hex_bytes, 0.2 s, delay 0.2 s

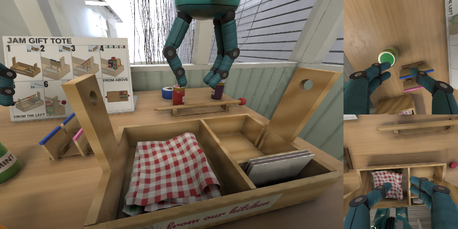R 48 48 221, 0 100 5, 99 -1 17, 38, tips 0 -28 146, 12 27 147, -12 27 147. L -334 86 181, 0 100 0, 14 0 99, 41, tips 0 29 145, 12 -29 146, -12 -29 146. Base. Head -10 30. Camera 227, 0 50 87, 100 0 0

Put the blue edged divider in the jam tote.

93E8A27EE80B8457FFA268007ED80080081F8008008158007D38637FE8028019AEB888007EE7F38008057FA8008057FA800800800800800
